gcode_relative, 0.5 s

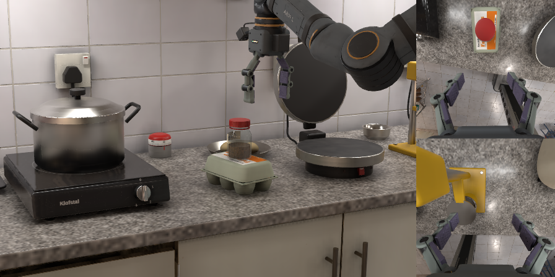R 641 -216 175, 0 0 -100, 0 -100 0, 106. L 504 453 224, 1 1 -100, 21 -98 -1, 89. Camera -771 1203 467, 88 -42 -22, -43 -90 0

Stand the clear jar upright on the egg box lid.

T1 G91 G1 X-0.3 Y0.1 Z0.2
T2 G91 G1 X-3.4 Y-0.3 Z1.9
